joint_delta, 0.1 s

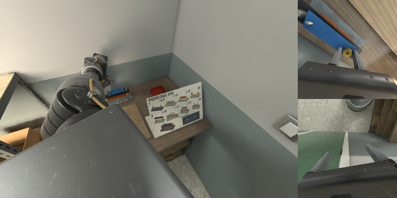R joints 120 43 -113 103 -84 21 147, 512 -341 439, 0 0 -100, 0 100 0, 110. L joints 45 68 -71 15 -68 18 140, 268 819 122, 0 0 -100, -98 -21 0, 35. Torso joints 937. Base. Head 52 48. Camera 99 62 801, 42 53 -74, 78 -62 0

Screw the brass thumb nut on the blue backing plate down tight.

L501499505498497493497500 B500500500
